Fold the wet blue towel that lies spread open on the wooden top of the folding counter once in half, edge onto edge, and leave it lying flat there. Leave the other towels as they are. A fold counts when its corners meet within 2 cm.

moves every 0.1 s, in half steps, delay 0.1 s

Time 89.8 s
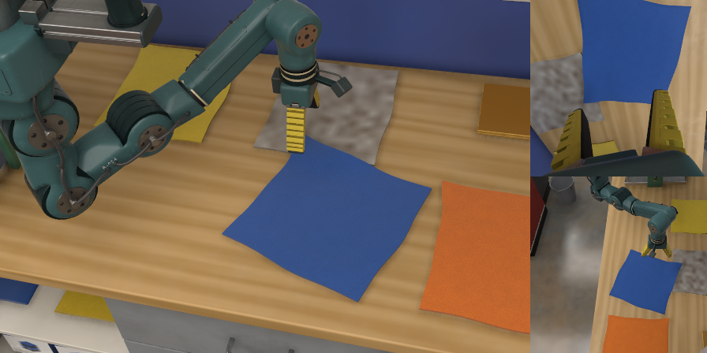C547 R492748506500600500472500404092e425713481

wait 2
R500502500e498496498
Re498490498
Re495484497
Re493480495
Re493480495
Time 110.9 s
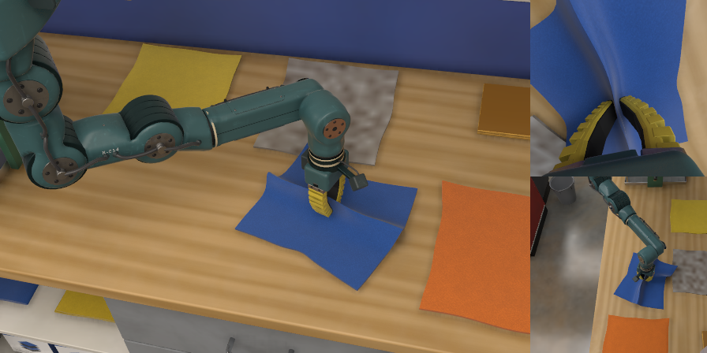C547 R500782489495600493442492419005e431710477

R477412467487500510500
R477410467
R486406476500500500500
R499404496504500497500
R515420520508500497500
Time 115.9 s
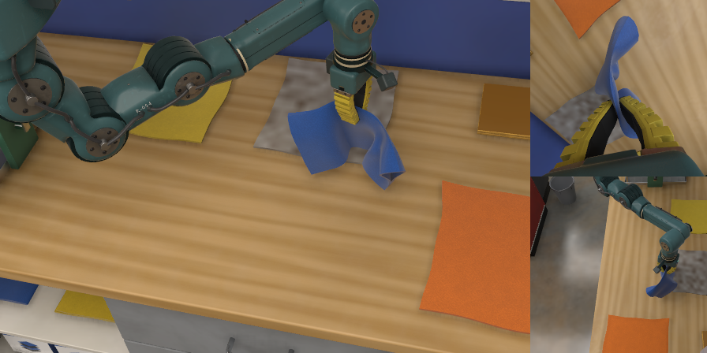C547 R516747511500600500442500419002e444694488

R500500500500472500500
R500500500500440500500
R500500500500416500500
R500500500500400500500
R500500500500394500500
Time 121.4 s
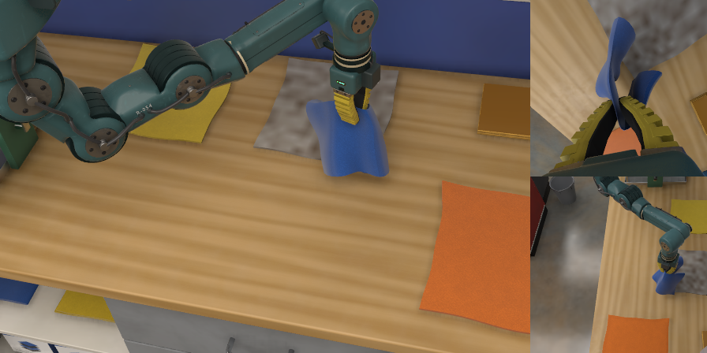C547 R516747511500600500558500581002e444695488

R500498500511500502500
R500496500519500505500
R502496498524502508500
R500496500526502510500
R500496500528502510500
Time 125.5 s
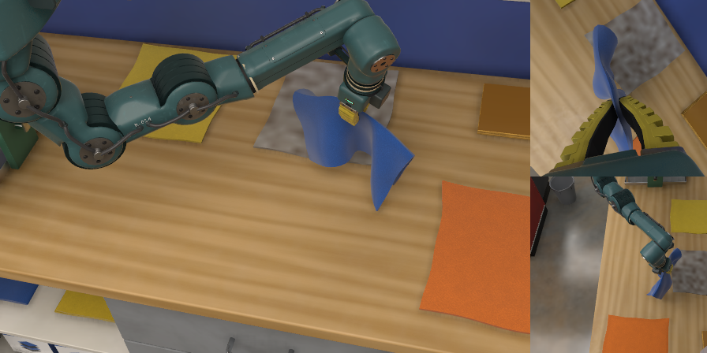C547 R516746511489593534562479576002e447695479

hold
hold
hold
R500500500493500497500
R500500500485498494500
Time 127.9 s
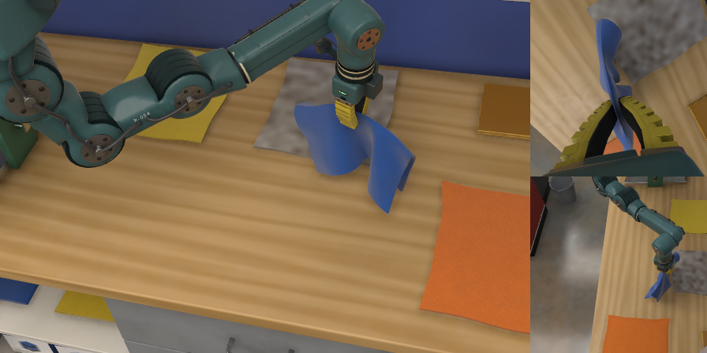C547 R513752509497600509558494581002e442699484

R461540456501500484500
R453536445508500485500
R452532443514500484500
R454532442518500483500
R455534444522500484500
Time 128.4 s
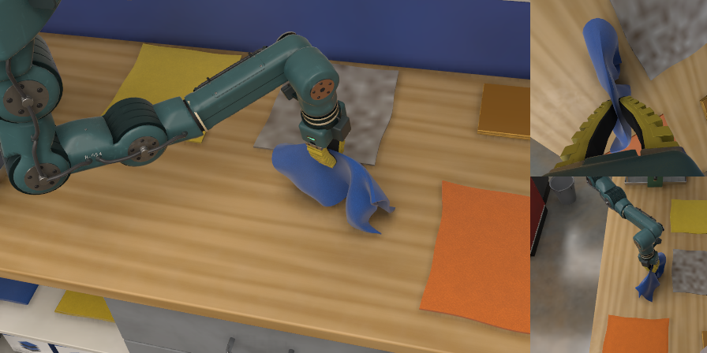C547 R501762494514597519556477579002e420713471

R457536448524500484500
R458538452526500484500
R460540454525500482500
R464542453525498482500
R466544455525498482500
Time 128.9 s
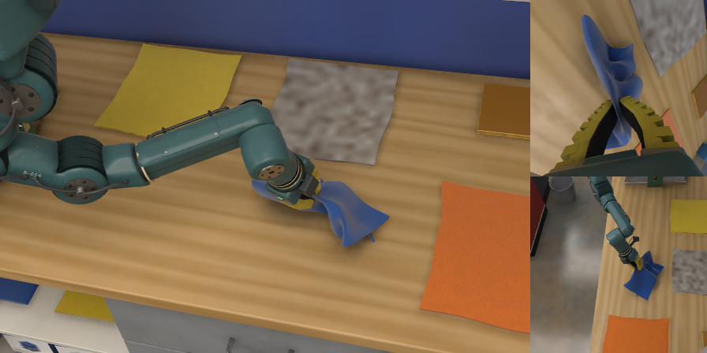C547 R490772481529586541550450571002e398719461

R468544454527500481500
R464544453526500484500
R466542453524500484500
R471536458520500485500
R477526467513500490500
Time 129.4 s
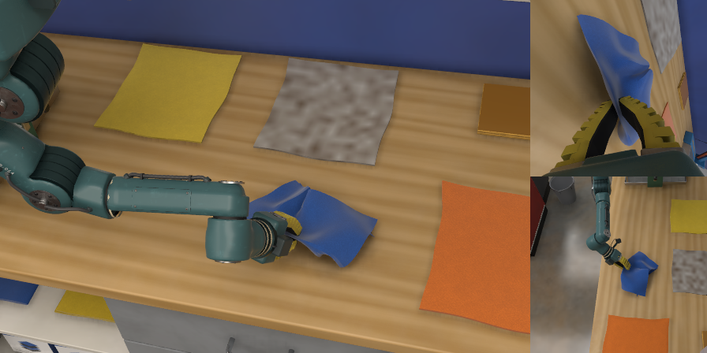C547 R481783468542569559540427556002e389723462

R487514482505500495500
hold
hold
hold
hold
R485488496
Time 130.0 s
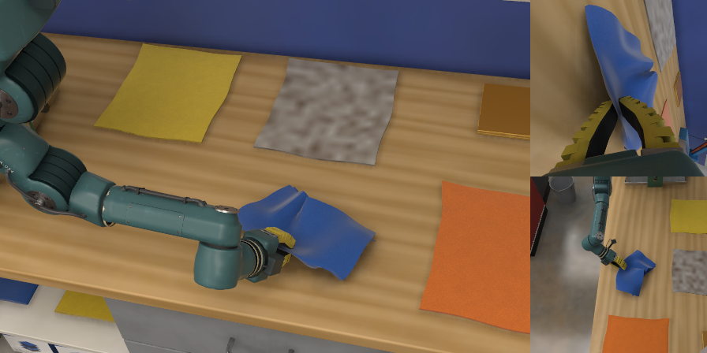C547 R479785466543566561538425554002e389724462

R470476491
R459484486502502500500
R459500486
R466512489
R474518492
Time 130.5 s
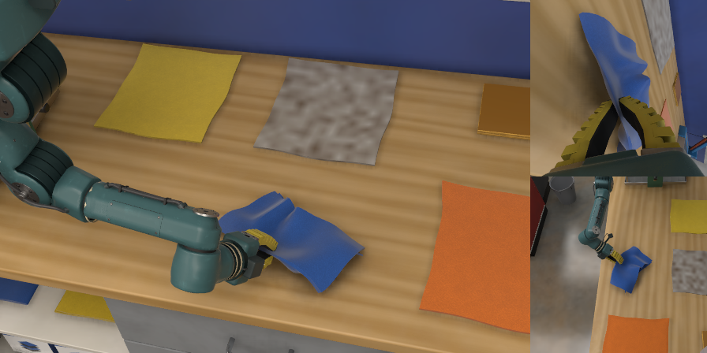C547 R469783463544566561539425553002e382723466

R487514494
hold
R500500500
hold
hold
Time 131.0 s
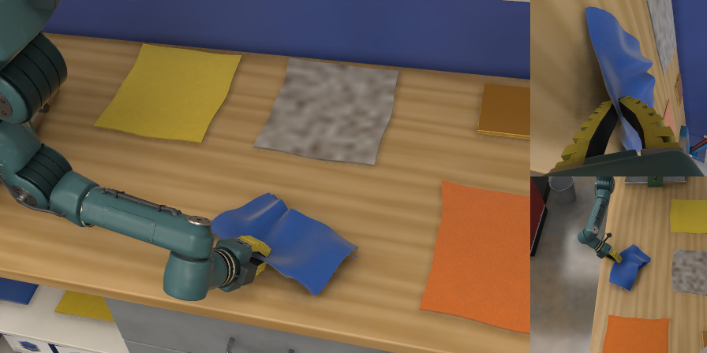C547 R468785462544566561539425553002e381726467

Re500514500
R500500500500500500526
hold
hold
hold
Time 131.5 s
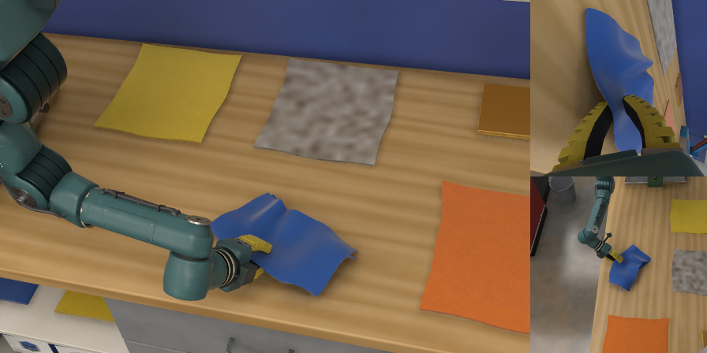C547 R468785462544566561539425553027e381727467

hold
R487492482500498500500
R471478460498498502500
R468462450493500507500
R474448453488498514500
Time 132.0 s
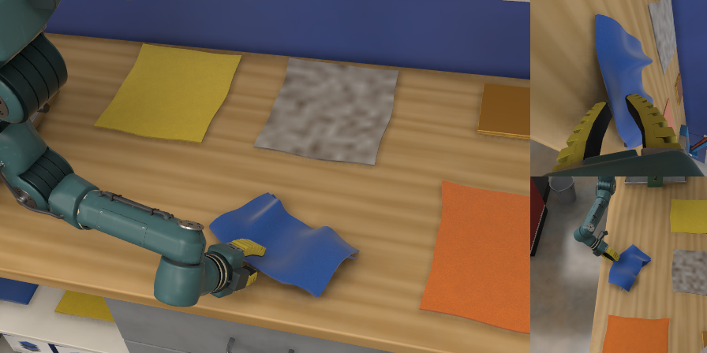C547 R463780455542568560540427555027e381729469

R505440465482496529500
R543438477476496542500
R565456488475494546500
R568484495479490546500
R565498502485490543500
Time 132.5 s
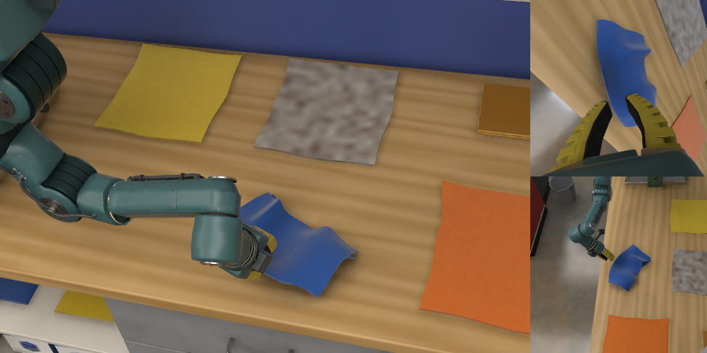C547 R473769449510588546558457570027e401727458

R562500508488490536500
R558502511487490532500
R561504517487490532500
R564506520487490532500
R562508521488492528500
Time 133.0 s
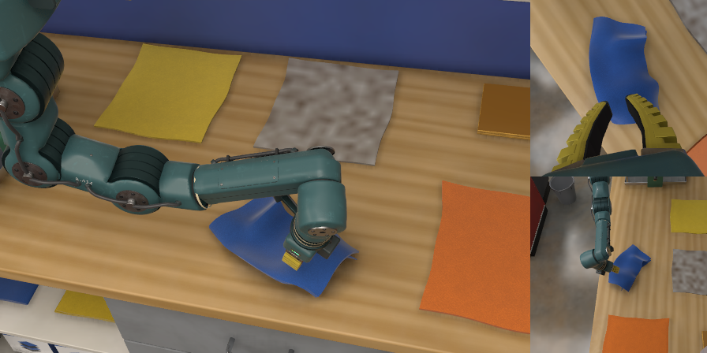C547 R490770453475590535560486579027e433717456

R556510520490494524500
R548508519491494520500
R528502512496496511500
R509500503
hold
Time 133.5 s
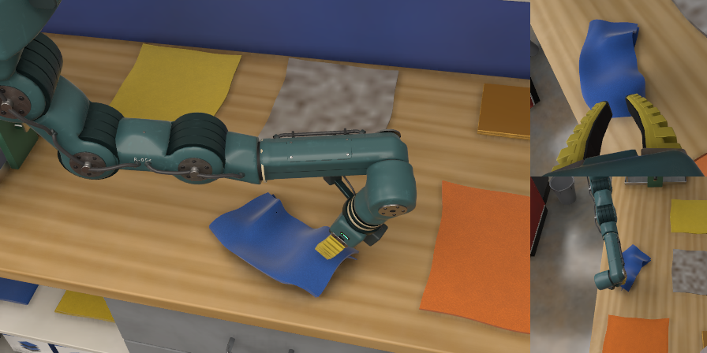C547 R500771457459587528558500582027e451708458

hold
hold
R502500502498500498473
R510504513493500491500
R518510525487500482500
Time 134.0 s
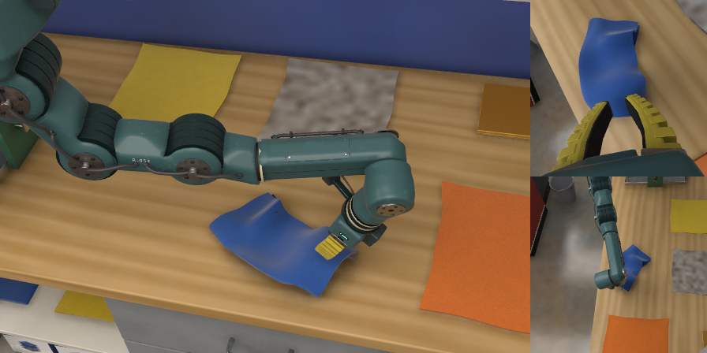C547 R501772458463589526558501582015e450709459

R521516531484502476500
R521518529481502473500
R516520522481500473500
R508524515481500473500
R504528510481500473500
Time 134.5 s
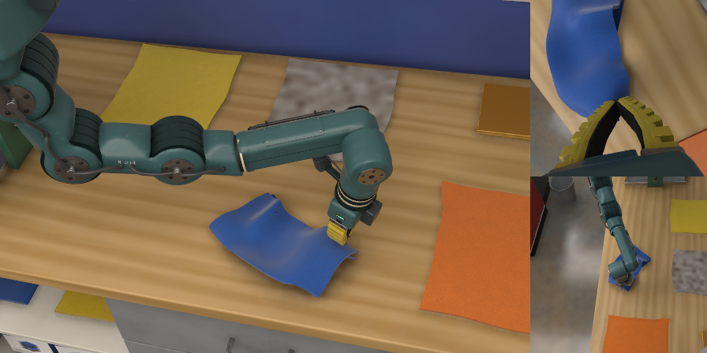C547 R505777464486599510558500581000e439716465

R501532506482500475500
R495534497487500482500
R490536487494500491500
R487532480497500496500
R485526480
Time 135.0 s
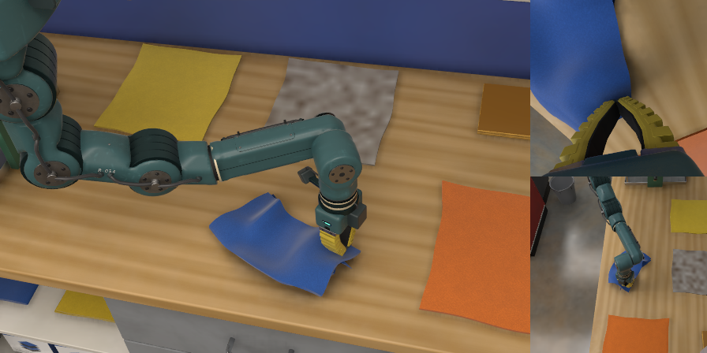C547 R504786463500600500558500581000e429723466

R488514488
Re495474497
R500500500
hold
hold
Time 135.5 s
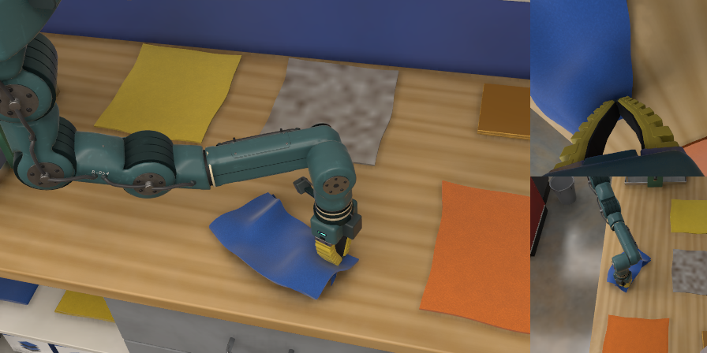C547 R502788461500600500558500581000e428722465

R507480505503500504500
R515464508507500507540
R522470499512500514540
R519488481514500522540
R519494467516500524540
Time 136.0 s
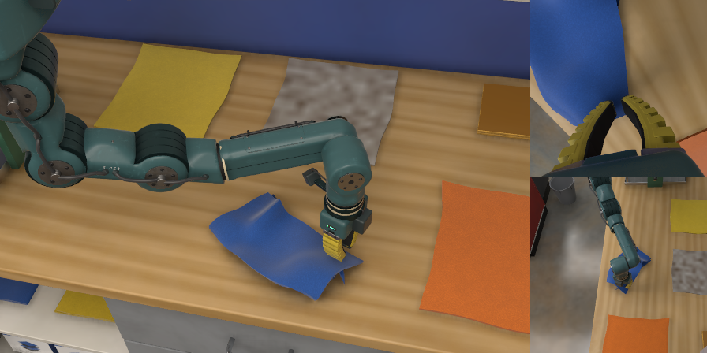C547 R506782460489599507558500581026e438716464

R516498459518500523534e580446471
R510504460518500523500
R507508465516500522500
R502512473513500518500
R503514481510500513500
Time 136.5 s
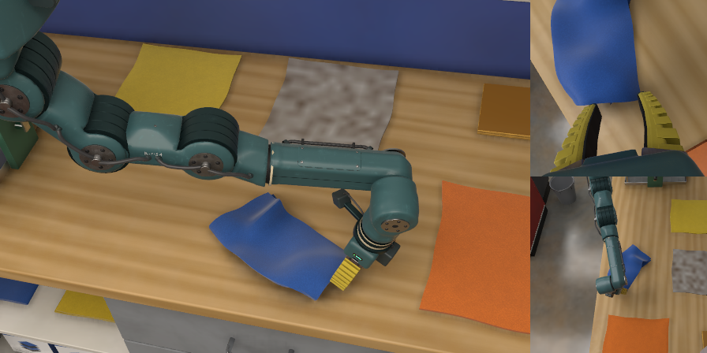C547 R508784450468592523558500581061e460703456

R500510490505500507500
R499504494
hold
R502500500500500500500
hold
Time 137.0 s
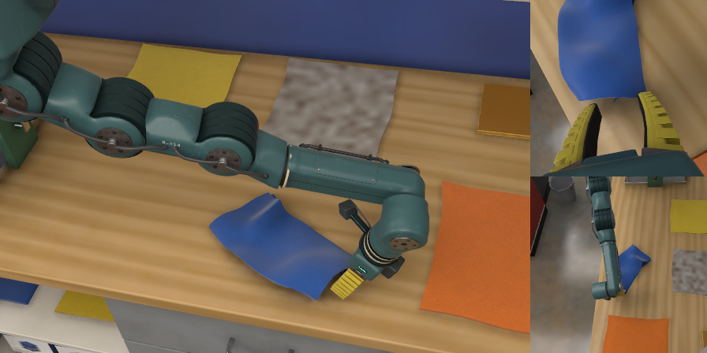C547 R508786449465590526558500581061e464700454

hold
hold
R498508500498500500473
R496516501
R494516503e498520502
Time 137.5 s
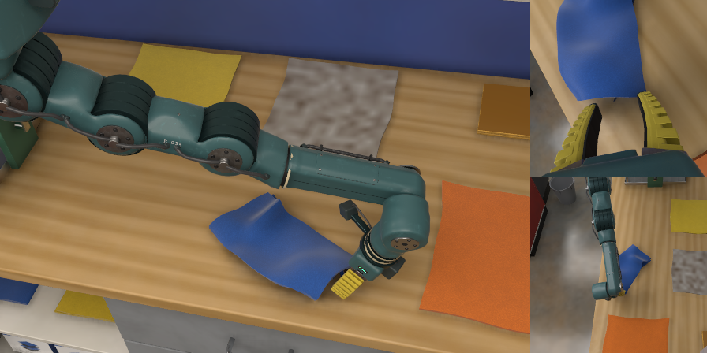C547 R508787449465590525558500581051e464701455

R494514503500498500500e490524502
R489510506
R487506508
R485506508
R489502508
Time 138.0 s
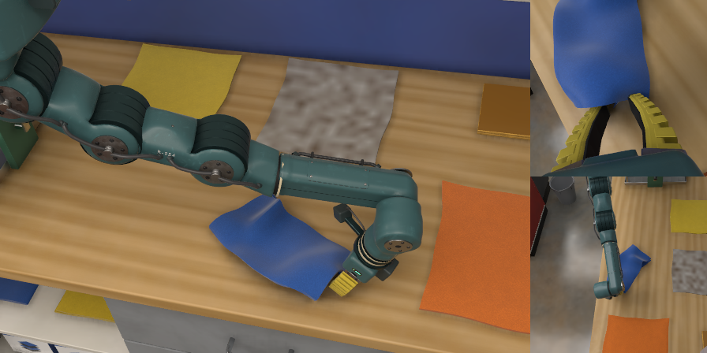C547 R505790451465590524558500582035e459708456

R491500506
hold
R500500500
hold
hold
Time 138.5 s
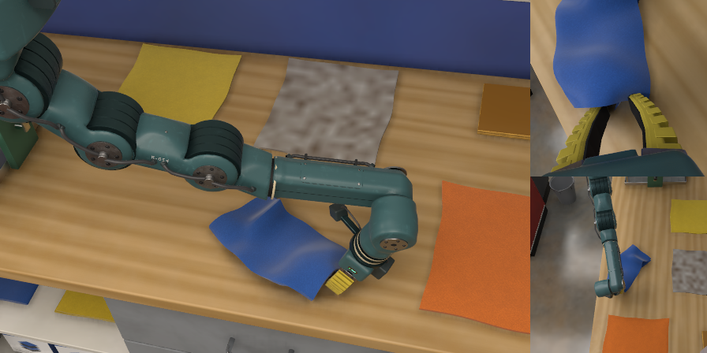C547 R504790451465590525558500582035e457710456

R503502495495500493490
R505502491490500485490
R501502492487502482500
R503502493487502480500
R499504496487500480500
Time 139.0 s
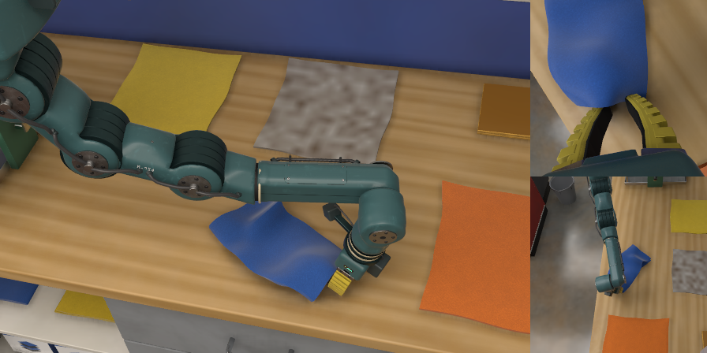C547 R505790450477596516558500581026e447719458

R496506499485500480500
R494506501487500482500
R494504503490500485500
R496502501
hold
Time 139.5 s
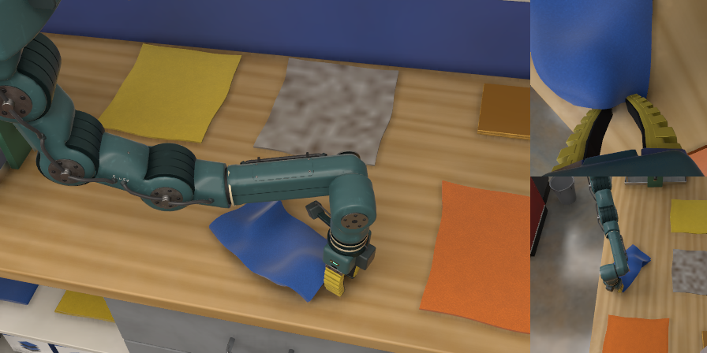C547 R504791450492599506558500581026e436725461

hold
hold
R500502500507500493500
R500500498514500484500
R497500496517502481500
